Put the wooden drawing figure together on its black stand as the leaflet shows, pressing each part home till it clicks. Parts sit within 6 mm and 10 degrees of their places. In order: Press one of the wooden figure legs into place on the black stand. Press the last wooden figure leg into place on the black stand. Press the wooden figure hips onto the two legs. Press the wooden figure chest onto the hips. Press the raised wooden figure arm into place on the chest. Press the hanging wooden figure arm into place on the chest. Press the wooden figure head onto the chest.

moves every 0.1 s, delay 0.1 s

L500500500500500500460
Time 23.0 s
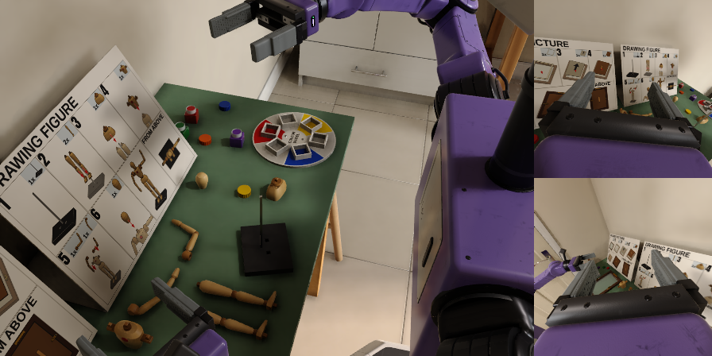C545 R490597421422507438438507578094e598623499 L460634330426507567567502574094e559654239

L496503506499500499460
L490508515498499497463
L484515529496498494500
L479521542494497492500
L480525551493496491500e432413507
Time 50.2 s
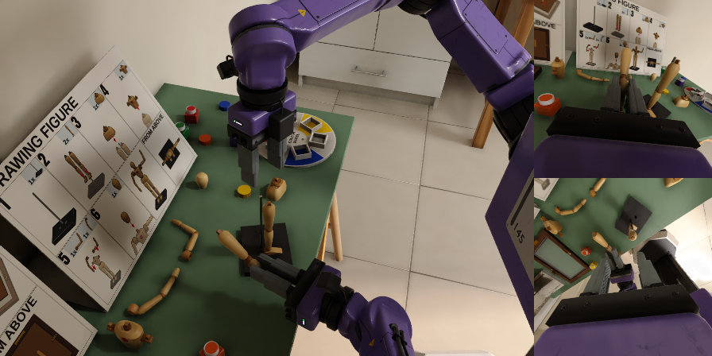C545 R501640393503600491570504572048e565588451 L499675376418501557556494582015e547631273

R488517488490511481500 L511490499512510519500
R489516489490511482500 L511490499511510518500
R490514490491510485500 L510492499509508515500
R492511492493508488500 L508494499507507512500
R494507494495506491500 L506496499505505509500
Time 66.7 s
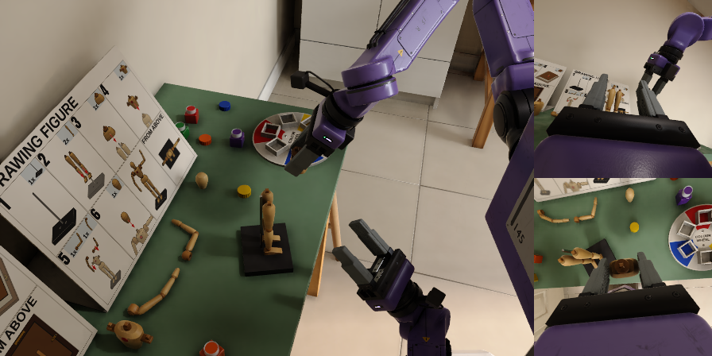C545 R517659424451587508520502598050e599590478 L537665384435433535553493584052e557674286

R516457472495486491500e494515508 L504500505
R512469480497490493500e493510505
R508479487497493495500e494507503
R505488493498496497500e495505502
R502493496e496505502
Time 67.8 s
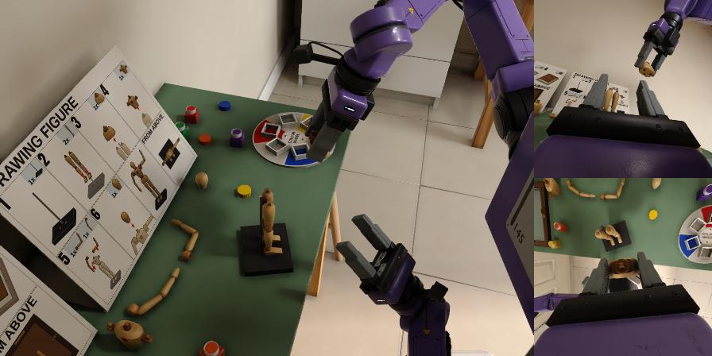C545 R523644414461592495504507600050e597597482 L538665386436431533552492585052e558677290

R487515487502496512500e487513503 L500495455
R482518483503495516500e484513502 L500494443
R481520481503494518500 L500492434
R482519481502493518500 L501492431
R485517484502494516500 L501491431
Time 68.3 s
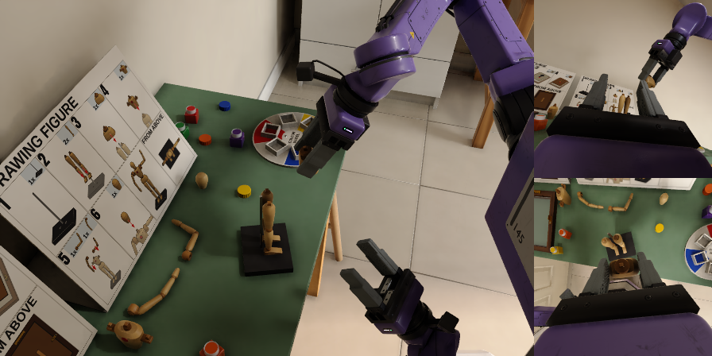C545 R518649409448585495497504600050e592601482 L538663369436431533552492585052e559672273

R489513487501495513500 L501492434
R492509491501497509500 L500493444
R495505494500498506500 L500494456
R497504497 L500496473
R498502498500499502500
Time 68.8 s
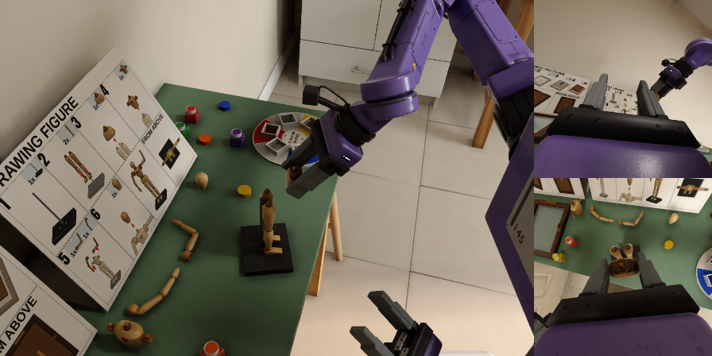C545 R513654404434575493491501600050e589601481 L538660344436431534552492585052e567660251

hold
hold
hold
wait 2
R493501500
R485501499
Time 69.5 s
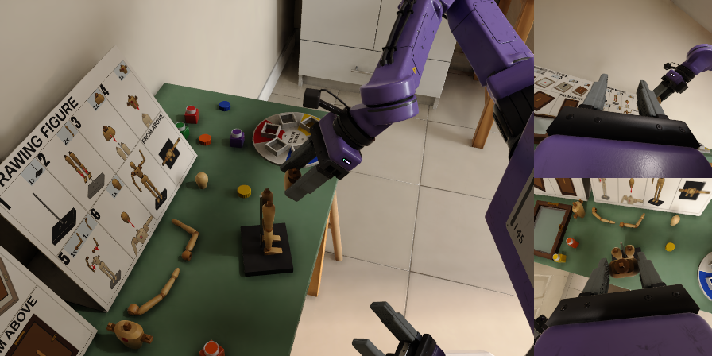C545 R512655404433574493490500599050e588602481 L538660341436431533552492585052e568659249

R478502497
R475502496
R476502496
R478502497
R485504498
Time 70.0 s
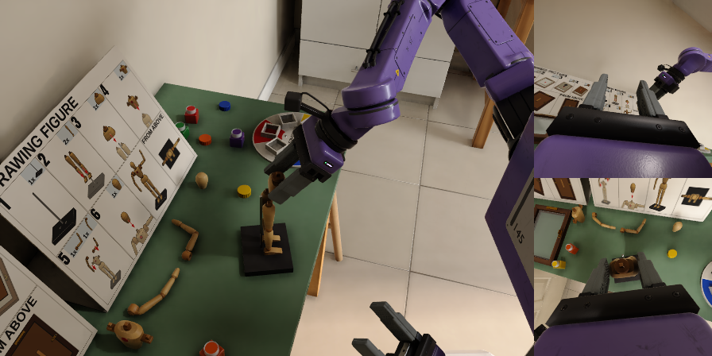C545 R505656403433574493490500599050e583600478 L538660341436431533552492585052e568659249

R491506499
hold
hold
R500501500
hold
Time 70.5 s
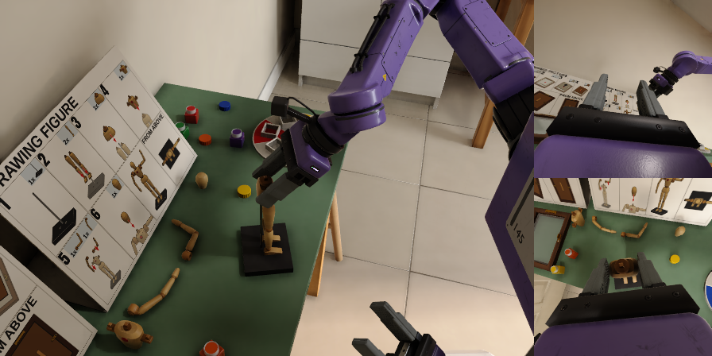C545 R500658402433574493490500599050e581600476 L538660341436431533552492585052e568659249

hold
R500502500
R500505500
R500507500
R500507500
R499508500
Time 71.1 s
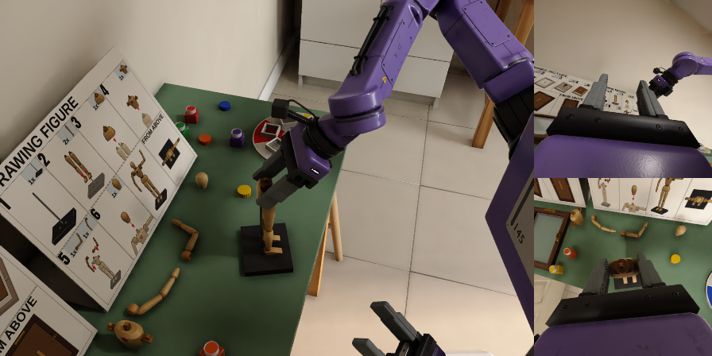C545 R501659402433574493490500599050e580600476 L538659341436431533552492585052e568659249

R498507500
hold
hold
hold
R499502500
R501499500501500500500
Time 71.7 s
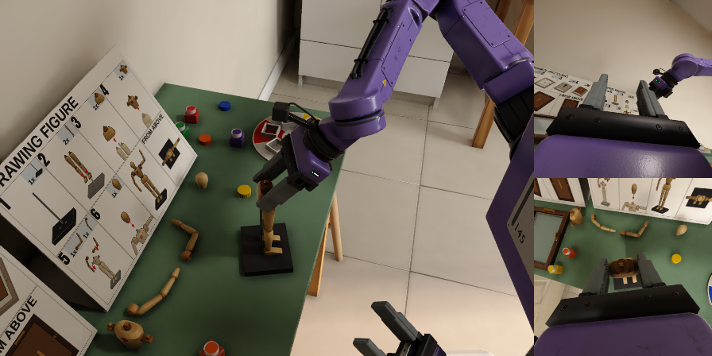C545 R501660402433573493490500599050e580600476 L538659341436431533552492585052e568659249

hold
hold
hold
R501499500500500500517
hold
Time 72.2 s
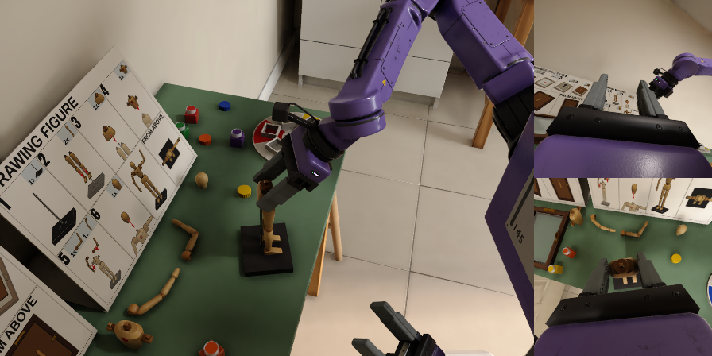C545 R501660402433574493490500599052e580600476 L538660341436431533552492585052e568659249

hold
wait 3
R507490501
R513479501
R518467500
R516460497500501500488
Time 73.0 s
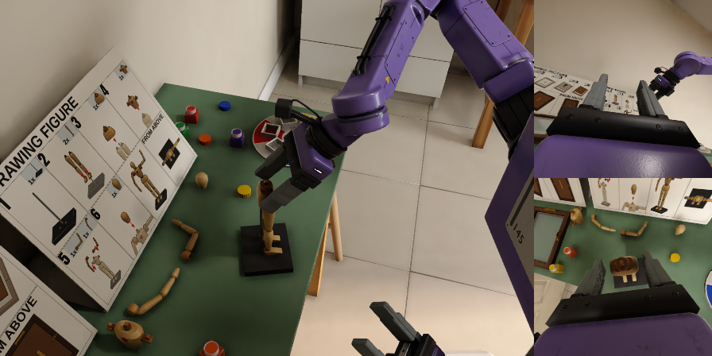C545 R502657402433573493490500599067e582600477 L538660341436431533552492585052e568659249

R501457487501504501500
R484460476501506503500
R468479466501509504500
R459501459501510505500
R457520458500510505500
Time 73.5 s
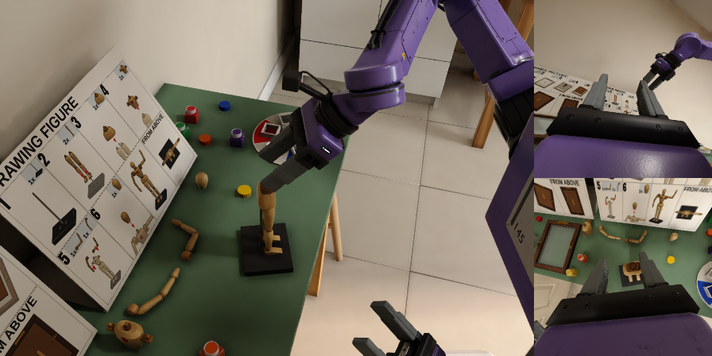C545 R502642397430572497495499600055e581591470 L538659341436431533552492585052e568659249

R456530458500509506500
R458535459500509506500
R458537459500509506500
R459538459500509506500
R459538459500509506500
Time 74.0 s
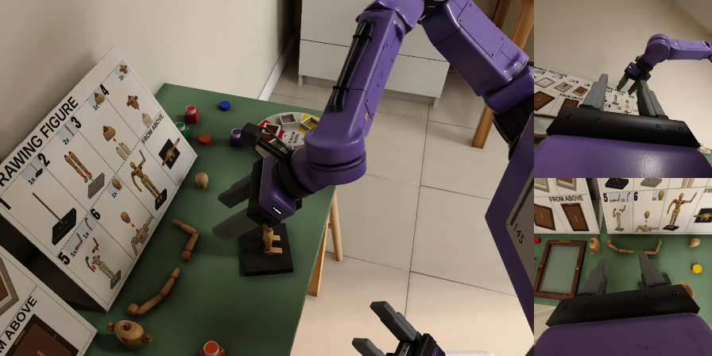C545 R484653380426567508510498600055e562589446 L538660341436431533552492585052e568659249

R459538460501509506500
R459537460501509505500
R459537461501509505500
R461535462500509505500
R467530468500508505500
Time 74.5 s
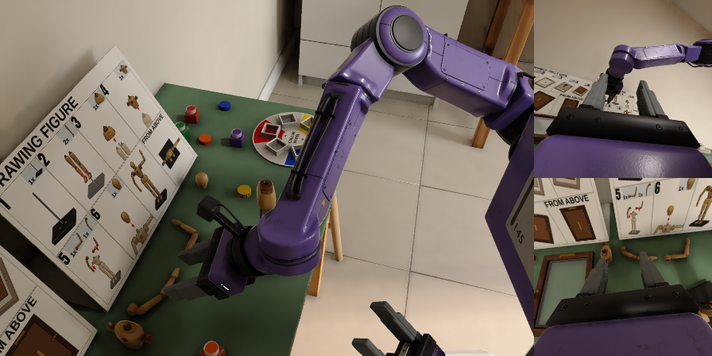C545 R467668364424562519523498597055e549601420 L538660341436431533552492585052e568659249

R474524474500506505500
R482517482
R488511488500502503500
R492507494
R495504497500501501500
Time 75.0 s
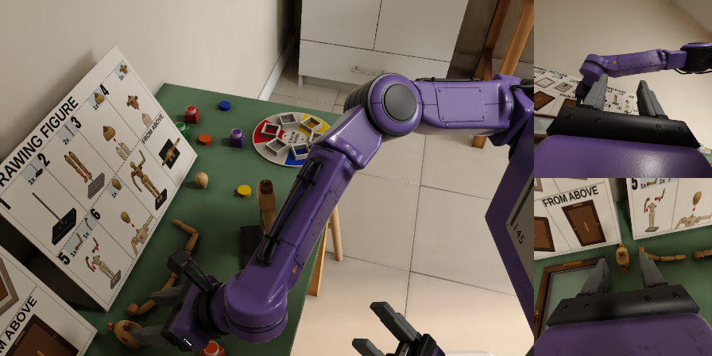C545 R457677353423558526531499595055e546616402 L538660341436431533552492585052e568659249

hold
hold
R500500500
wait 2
R495507502
R490513504
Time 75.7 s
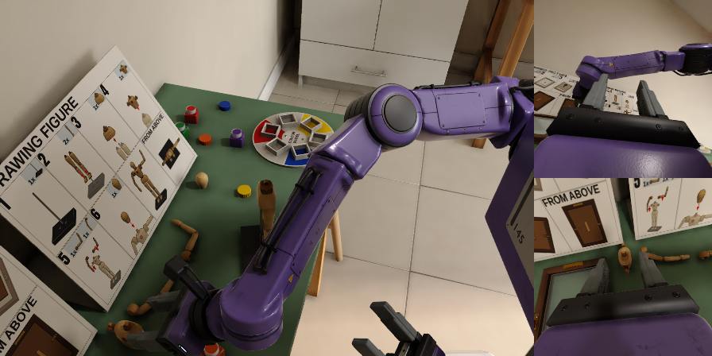C545 R455678352423557527532500595055e546618400 L538660341436431533552492585052e568659249

R485520505
R483522506
R483523506
R483523507
R484522507
